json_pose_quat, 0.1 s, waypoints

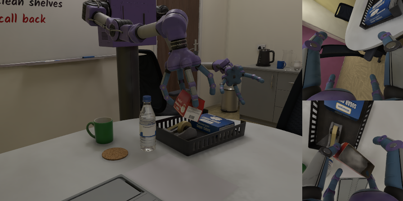R 840 -284 215, 17 11 -98, 85 -51 9, 133, tips 0 -65 189, 93 0 179, -1 88 186, -65 0 179. L 708 275 153, 81 -51 -29, -57 -78 -24, 195, tips 0 110 179, 110 0 179, 0 -110 179, -110 0 179. Camera 1499 -977 456, -76 60 -26, 62 78 -2
{"right": {"position": [0.840, -0.284, 0.215], "rotation": [0.004, -0.864, -0.494, -0.099], "gripper": 0.133, "thumb": [0.000, -0.065, 0.189], "index": [0.093, 0.000, 0.179], "middle": [-0.001, 0.088, 0.186], "ring": [-0.065, 0.000, 0.179]}, "left": {"position": [0.708, 0.275, 0.153], "rotation": [0.089, 0.738, -0.318, 0.589], "gripper": 0.195, "thumb": [0.000, 0.110, 0.179], "index": [0.110, 0.000, 0.179], "middle": [0.000, -0.110, 0.179], "ring": [-0.110, 0.000, 0.179]}}

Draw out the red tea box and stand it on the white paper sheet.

{"right": {"position": [0.872, -0.373, 0.215], "rotation": [0.000, -0.932, -0.321, -0.165], "gripper": 0.120, "thumb": [0.000, -0.058, 0.189], "index": [0.093, 0.000, 0.178], "middle": [-0.001, 0.078, 0.187]}, "left": {"position": [0.708, 0.276, 0.153]}}
